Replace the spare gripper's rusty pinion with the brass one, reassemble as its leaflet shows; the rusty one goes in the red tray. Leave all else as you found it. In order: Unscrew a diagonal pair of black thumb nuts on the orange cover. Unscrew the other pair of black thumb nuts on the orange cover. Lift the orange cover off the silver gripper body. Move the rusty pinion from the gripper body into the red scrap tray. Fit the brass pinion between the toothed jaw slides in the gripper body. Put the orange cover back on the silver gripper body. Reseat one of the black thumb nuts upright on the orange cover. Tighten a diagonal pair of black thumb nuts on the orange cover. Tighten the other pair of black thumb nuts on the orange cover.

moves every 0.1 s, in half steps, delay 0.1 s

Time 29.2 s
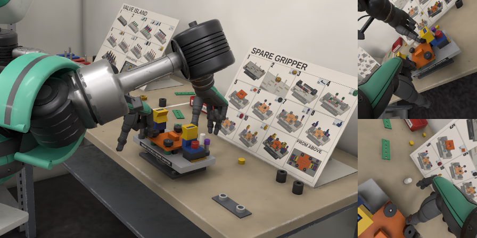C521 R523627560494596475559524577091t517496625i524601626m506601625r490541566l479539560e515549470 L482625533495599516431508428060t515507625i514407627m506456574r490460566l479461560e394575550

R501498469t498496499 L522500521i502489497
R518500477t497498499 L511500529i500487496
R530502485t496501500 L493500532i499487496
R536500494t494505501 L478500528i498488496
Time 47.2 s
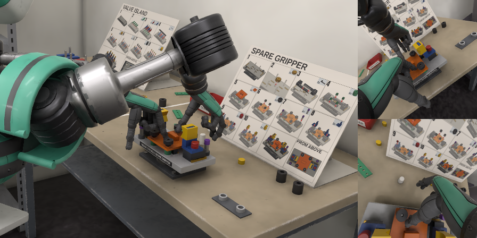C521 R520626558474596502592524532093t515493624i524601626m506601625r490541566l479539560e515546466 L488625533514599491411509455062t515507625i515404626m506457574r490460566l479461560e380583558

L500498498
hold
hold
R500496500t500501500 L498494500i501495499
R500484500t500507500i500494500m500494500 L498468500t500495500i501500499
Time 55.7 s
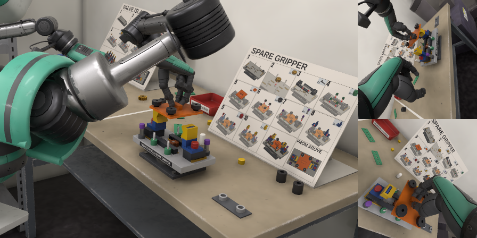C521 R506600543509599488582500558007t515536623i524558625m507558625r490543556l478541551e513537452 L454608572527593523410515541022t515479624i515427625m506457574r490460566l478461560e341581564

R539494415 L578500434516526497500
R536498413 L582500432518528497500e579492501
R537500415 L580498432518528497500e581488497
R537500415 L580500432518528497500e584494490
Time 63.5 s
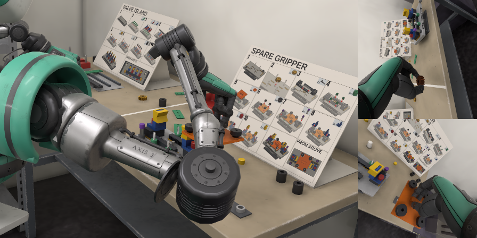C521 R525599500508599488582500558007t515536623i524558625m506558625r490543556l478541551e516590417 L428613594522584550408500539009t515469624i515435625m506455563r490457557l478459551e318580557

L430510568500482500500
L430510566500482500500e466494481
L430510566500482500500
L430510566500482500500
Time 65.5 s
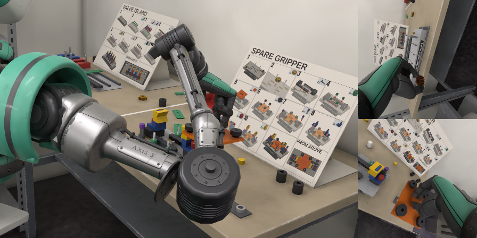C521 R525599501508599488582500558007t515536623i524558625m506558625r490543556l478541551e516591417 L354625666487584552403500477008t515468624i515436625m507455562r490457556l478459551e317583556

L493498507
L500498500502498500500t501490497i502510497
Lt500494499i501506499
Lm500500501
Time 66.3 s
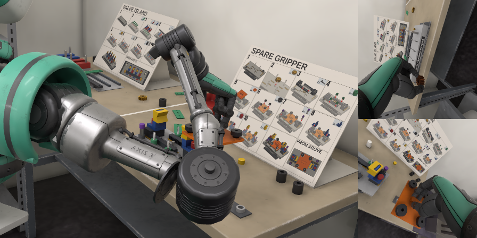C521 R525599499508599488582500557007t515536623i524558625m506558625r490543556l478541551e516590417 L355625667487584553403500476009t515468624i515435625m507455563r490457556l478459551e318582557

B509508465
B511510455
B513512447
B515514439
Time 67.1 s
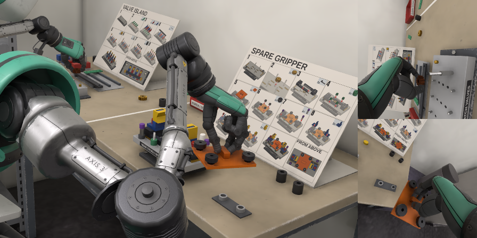C521 R529599469504599486597500525007t515536623i524558625m506558625r490543556l478541551e492590394 L427625685506584554401500511009t515469624i515435625m507455563r490457556l478459551e355582595

B521518419
B521517419
B520517420
B519517424
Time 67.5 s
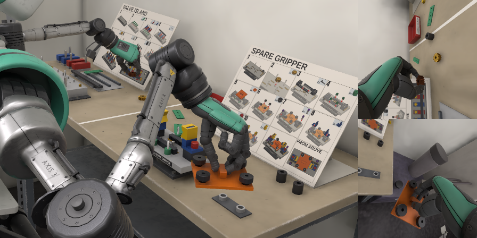C521 R525599448500599486600500502007t515536623i524558625m506558625r490543556l478541551e471590384 L478625682519584551406500535009t515469624i515435625m507455563r490457556l478459551e387582611

B518516428
B517514434
B515513441
B513512449
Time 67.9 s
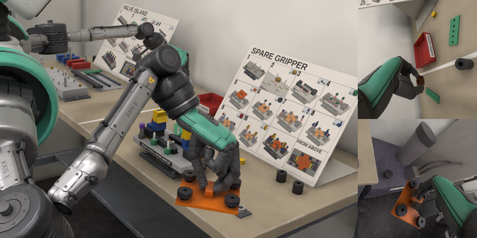C521 R519599432497599486598500482007t515536623i524558625m506558625r490543556l478541551e453590379 L519625670528584546415500552009t515469624i515435625m507455563r490457556l478459551e415582619

B510510458
B508507468
B505505478
B503503488
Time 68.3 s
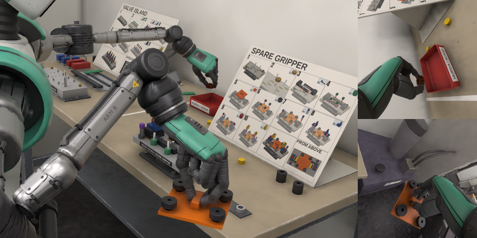C521 R514599424496599486596500472007t515536623i524558625m506558625r490543556l478541551e443590379 L538625661533584543421500561009t515469624i515435625m507455563r490457556l478459551e430582621

hold
hold
L500502498
L503522491
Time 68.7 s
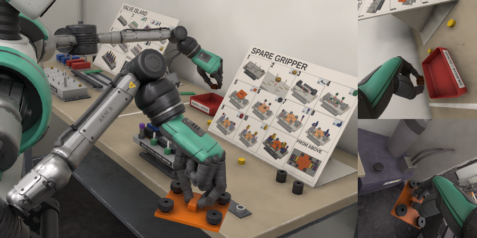C521 R513599423496599486596500471007t515536623i524558625m506558625r490543556l478541551e443590379 L540625661533584543421500561009t515469624i515435625m507455563r490457556l478459551e431582621

L508544487
L506558489
L503558495
L500550500
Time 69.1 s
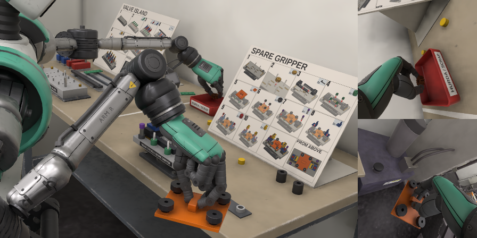C521 R514599423496599486596500471007t515536623i524558625m506558625r490543556l478541551e443590379 L541635659533584543421500561009t515469624i515435625m507455563r490457556l478459551e432586620

L500536498
L498518500
hold
hold
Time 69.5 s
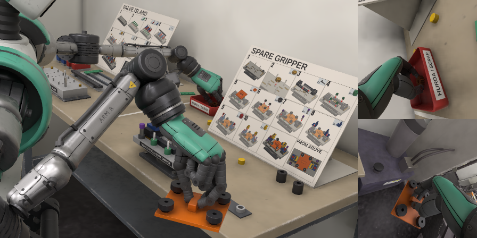C521 R514599423496599486596500471007t515536623i524558625m506558625r490543556l478541551e443590379 L541642659533584543421500561009t515469624i515435625m507455563r490457556l478459551e433589619

hold
L500500500
Lt500496499i501506499
Rt507544473i494470483 Lt500499500i500502500
Lt500501500i500499500
Lt500501500i500499500
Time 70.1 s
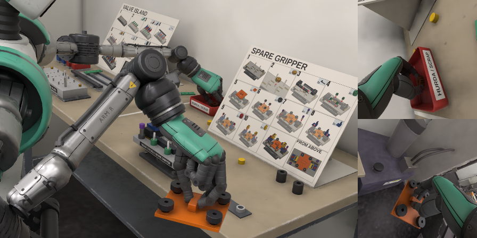C521 R514599423496599486596500471007t515536623i524558625m506558625r490543556l478541551e443590379 L541642659533584543421500561010t515470624i515434626m507455563r490457556l478459551e433589619

Lt500502500i500498500
Lt500502500i500497500
Lt500507500i500494500m500501502r500501501l500501501
Lt500509500i500494500m500501505r500503503l501501504
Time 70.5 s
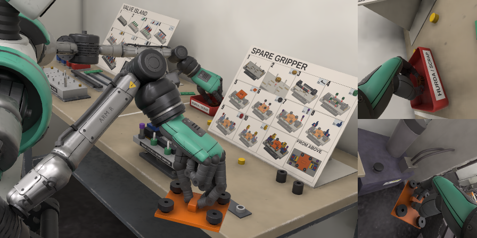C521 R514599423496599486596500471007t515536623i524558625m506558625r490543556l478541551e443590379 L541642659534584543421500561015t515473624i515430626m507455564r490458556l478459552e433589619

Lm500502507r500502506l501501503
Lm500501507r500501504l501502503
Lm500500505r500500503l501501504
Lm500500503r500500502
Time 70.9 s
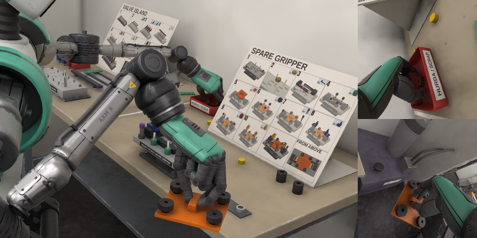C521 R514599423496599486596500471007t515536623i524558625m506558625r490543556l478541551e443590379 L541642659534584543421500561023t515480624i515426626m507457572r490460562l479461556e433589619

Lm500500502r500500502l500499503
Lr500500502l500500502
L498494500r500500502
L498474500r500500502
L498452500
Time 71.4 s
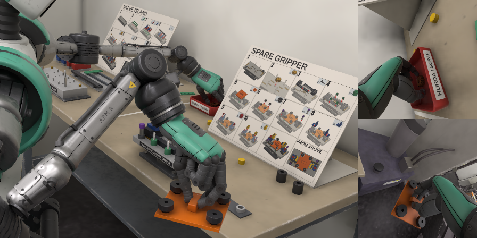C521 R514599423496599486596500471007t515536623i524558625m506558625r490543556l478541551e443590379 L541641659533584543421500561024t515480624i515426626m507457574r490460565l479461559e432588619

L494440501
L486442502
L461454507500498500500e449476525
L433470513e424478533
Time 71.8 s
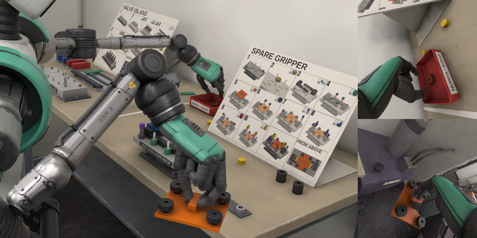C521 R514599423496599486596500471007t515536623i524558625m506558625r490543556l478541551e443590379 L539629659534584543421500561024t515480624i515426626m507457574r490460566l479461560e426584623

L414480518500498500500
L408486519498496500500
L406490518498496500500
L404496518
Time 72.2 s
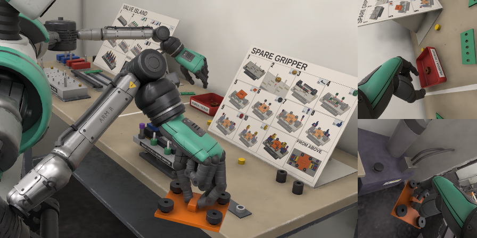C521 R513599423496599486596500471007t515536623i524558625m506558625r490543556l478541551e443590379 L521625663533583544419500559024t515480624i515426626m507457574r490460566l479461560e407580628

L404506518500498500500
L405514516498496500500
L405518514498496500500
L405518514
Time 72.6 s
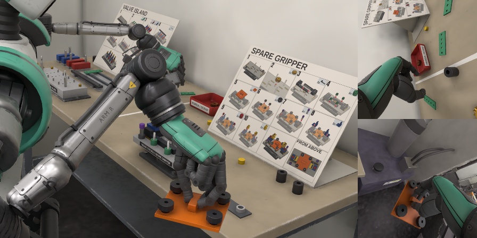C521 R514599423496599486596500471007t515536623i524558625m506558625r490543556l478541551e443590379 L500626666532584545418500557024t515480624i515426626m507457574r490460566l479461560e388575628

L409518513500498502500
L415516510500496502500
L430514508e453486485
L448510507498498500500
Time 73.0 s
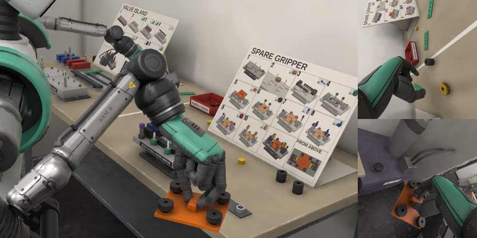C521 R514599423496599486596500471007t515536623i524558625m506558625r490543556l478541551e443590379 L481630668530583546417500555024t515480624i515426626m507457574r490460566l479461560e374569624

L472506505
hold
hold
hold
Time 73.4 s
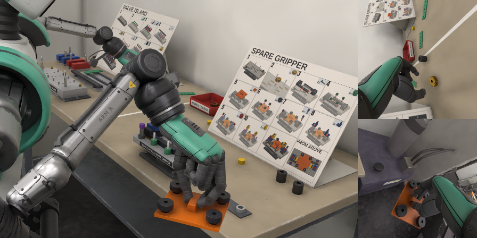C521 R514599423496599486596500471007t515536623i524558625m506558625r490543556l478541551e443590379 L476631669530584545416500555024t515480624i515426626m507457574r490460566l479461560e372569624

hold
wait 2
L502500500
hold
hold
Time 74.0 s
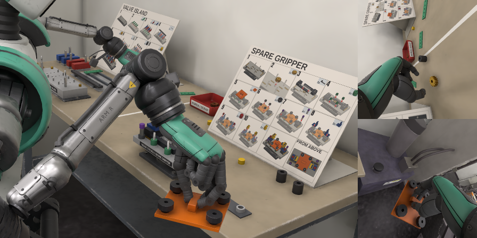C521 R514599423496599486596500471007t515536623i524558625m506558625r490543556l478541551e443590379 L477631669530584545416500555024t515480624i515426626m507457574r490460566l479461560e372569624

hold
L498524502t501503500i500498500
L497548505500502500500
L497552507t500502500
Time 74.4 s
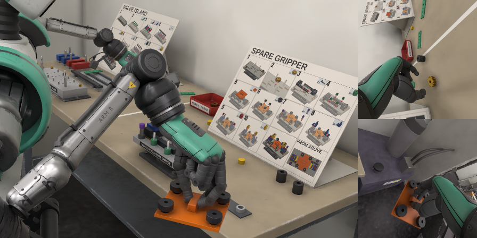C521 R513599423496599486596500471007t515536623i524558625m506558625r490543556l478541551e443590379 L476636669530584545417500555026t515482624i515425626m507457574r490460566l479461560e373570624

L499540504
L500522500
hold
Rt509544473
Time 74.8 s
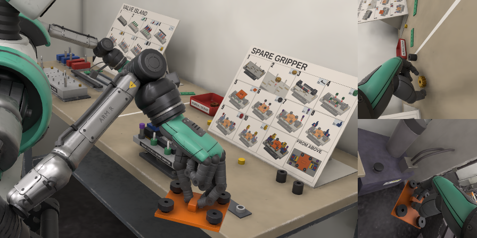C521 R514599423496599486596500471007t515536623i524558625m506558625r490543556l478541551e443590379 L476642669530584545417500556027t515483624i515424626m507457574r490460566l479461560e375571625

hold
hold
L498504500
L500508500
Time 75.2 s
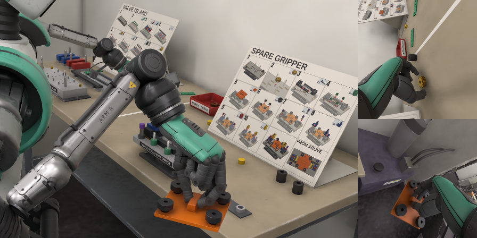C521 R514599423496599486596500471007t516536623i524558625m506558625r490543556l478541551e443590379 L476642669530584545417500556027t515483624i515424626m507457574r490460566l479461560e375571625

L500510500
L500510500
L500500500
hold
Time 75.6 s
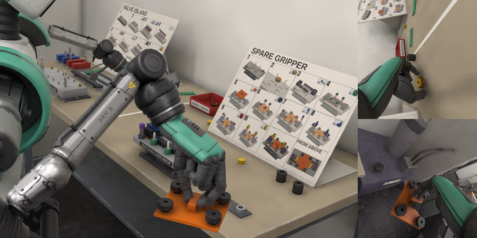C521 R513599423496599486596500471007t516536623i524558625m506558625r490543556l478541551e443590379 L476643669530584545417500556027t514483624i515424626m507457574r490460566l479461560e375571625

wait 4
Lt501499500i500501500
Lt501495500i500505500
L498498502t500495500
Lt500495500i500506500
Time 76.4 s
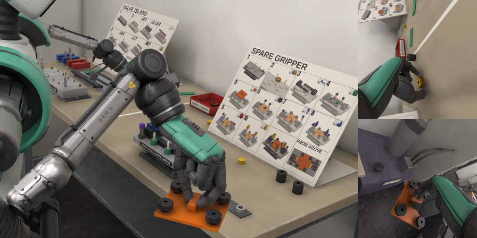C521 R514599423496599486596500471007t516536623i524558625m506558625r490543556l478541551e443590379 L476643669530584545417500556024t515480624i515427626m507457574r490460566l479461560e375571625

Lt500496500i500506500
Lt500496500i500506500
Li500506500
Lt500499500i500501499
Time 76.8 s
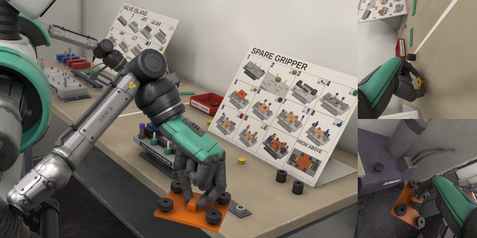C521 R514599423496599486596500471007t516536623i524558625m506558625r490543556l478541551e443590379 L476643669530584545417500556016t515476624i515433626m507457574r490460566l479461560e375571625

Lt501495499i501507498
Rt507544473i494470482 Lt501488497i502513496m500500497r500500497l500500497
Lt501483495i502517495l501500497
Lm500500497r500500497
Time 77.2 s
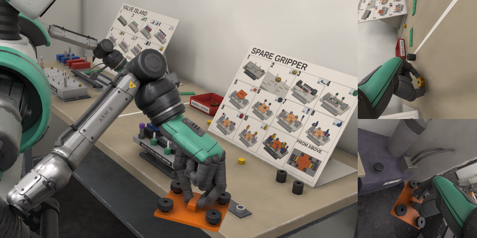C521 R514599423496599486596500471007t515536623i524557625m506558625r490543556l478541551e443590379 L476643669530584545417500556014t515475624i516435625m507457572r490460564l479461558e375571625

Lt501484496i502517495m500500497r500500497l501499497
Lm500500497
L498498500m500500497r500500497l500500498
Lm500500497r500500497l500500498
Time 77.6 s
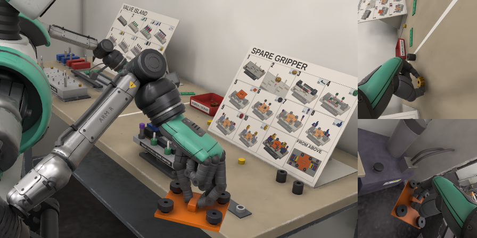C521 R514599423496599486596500471007t515536623i524557625m506558625r490543556l478541551e443590379 L476643669530584545417500556014t515475624i515435625m507456568r491460560l479460554e375571625

hold
Lm500500497r500499498l500499498
hold
L500492500
L498476500m500499498r499499499l500499499
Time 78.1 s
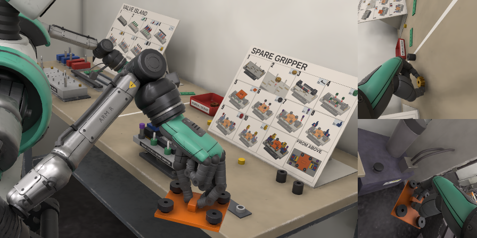C521 R514599423496599486596500471007t515536623i524557625m506558625r490543556l478541551e443590379 L476643670530584545417500556014t515475624i515435625m507456565r491459557l479459552e375571625

L501464494500502500500
L505460483500504500500
L510464464500506500500r500498499
L516468441500512500500
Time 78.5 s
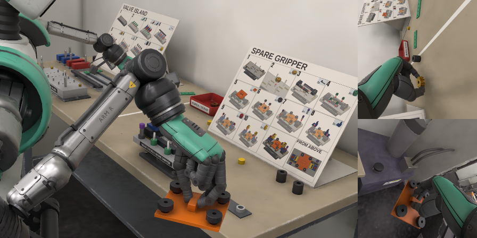C521 R514599423496599486596500471007t515536623i524557625m506558625r490543556l478541551e443590379 L477636667531584545418500557014t515475624i515435625m507455563r490458557l478459551e373569624

L524470423500516500500
L528472414500516500500
L528472410500516500500
L528472410500518500500
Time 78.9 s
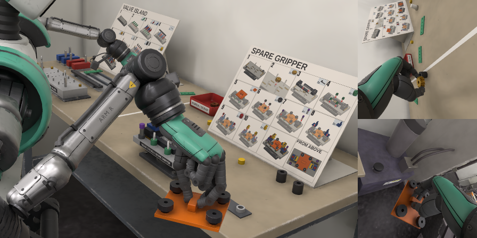C521 R514599423496599486596500471007t515536623i524557625m506558625r490543556l478541551e443590379 L482630650536584541424500566014t515475624i515435625m507455563r490457556l478459551e371568623

L530472410500518500500
L530472410498518500500
L528472410498518500500
L529472408500518500500
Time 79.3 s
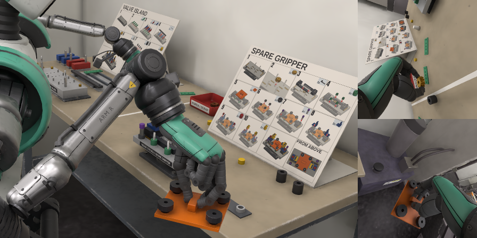C521 R514599423496599486596500471007t515536623i524557625m506558625r490543556l478541551e443590379 L489623631541584536434500575014t515475624i515435625m507455563r490457556l478459551e374568624

L529472408500518500500
L528472410498516500500
L525474409498516500500
L523476407500518498500
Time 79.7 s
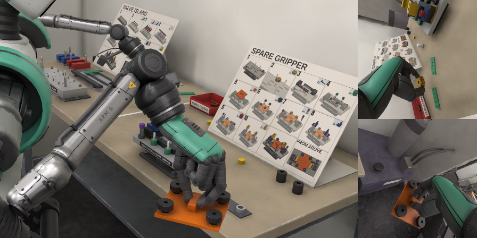C521 R514599423496599486596500471007t515536623i524557625m506558625r490543556l478541551e443590379 L495618611544584531443500582014t515475624i515435625m507455563r490457556l478459551e380570626

L521478405500518498500
L519478406500518500500
L519478406500518500500
L519480406498518500500
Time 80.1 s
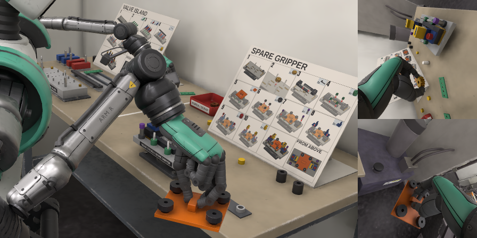C521 R514599423496599486596500471007t515536623i524557625m506558625r490543556l478541551e443590379 L500613591548584525455499589014t515475624i515435625m507455563r490457556l478459551e390575628

L519480406498518500500
L519480406500518498500e573520498
L519480406500516498500e578516493
L519478406500516500500e582516491
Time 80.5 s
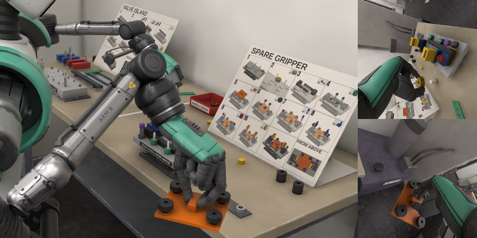C521 R514599423496599486596500471007t515536623i524557625m506558625r490543556l478541551e443590379 L504609570551584518467500594014t515475624i515435625m507455563r490457556l478459551e406579628

L519480406500518500500e586516484
L521480405500518500500e587512477
L521478405498518500500t500483496i503516495
L519478406498518498500
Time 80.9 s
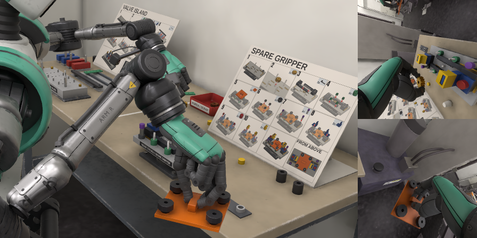C521 R514599423496599486596500471007t515536623i524557625m506558625r490543556l478541551e443590379 L509605550553584512479499598014t515475624i515435625m507455563r490457556l478459551e425582624

L517480406500516498500
L517480406500516500500
L519484406500518500500
L518492404500518498500e572496447
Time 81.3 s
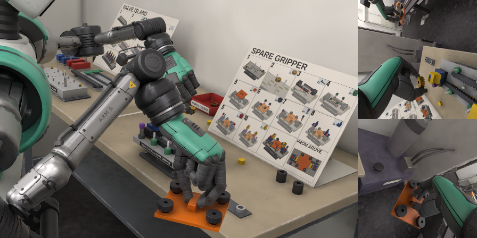C521 R514599423496599486596500471007t515536623i524557625m506558625r490543556l478541551e443590379 L513601529554584505491500600014t514474624i516435625m507455563r490457556l478459551e442583614

L518500404498518498500e566496444
L517504404498518500500
L517504404500516498500
L517506404500516498500
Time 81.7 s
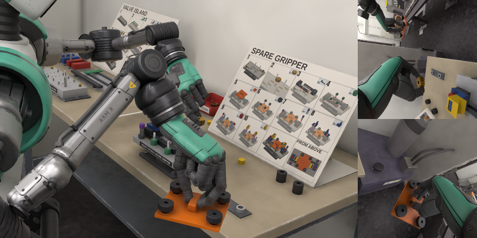C521 R514599423496599486596500471007t515536623i524557625m506558625r490543556l478541551e443590379 L517601508554584498505500600014t514474624i516435625m507455563r490457556l478459551e456583601

L519508406500518498500t503484495
L519508406498518498500
L517506406498516498500
L517506408498516500500e532492424
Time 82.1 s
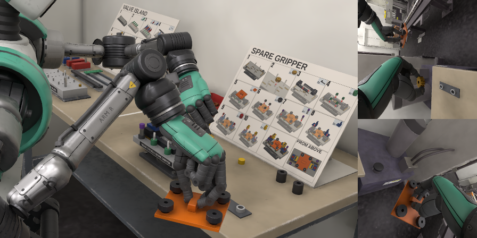C521 R514599423496599486596500471007t515536623i524557625m506558625r490543556l478541551e443590379 L521603487553584491517500599014t515474624i516435625m507455563r490457556l478459551e466583584

L515504420500514498500e525492429
L512504437500512498500e517498442
L506502461498508498500
L504500485
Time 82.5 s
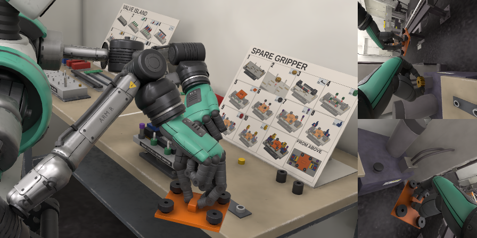C521 R514599423496599486596500471007t515536623i524557625m506558625r490543556l478541551e443590379 L524604471552584486527499596014t515474624i516435625m507455563r490457556l478459551e470582572

hold
hold
L498498502500500500500
L498500500
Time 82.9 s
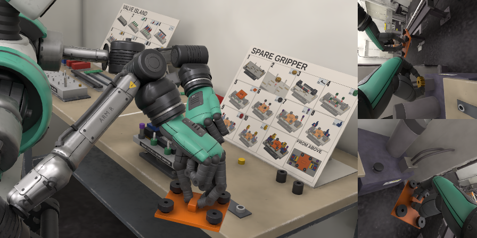C521 R514599423496599486596500471007t515536623i524557625m506558625r490543556l478541551e443590379 L525604470553584485528500596014t515474624i516435625m507455563r490457556l478459551e470582571

B499499502
B498498509
B496495520
B493493530
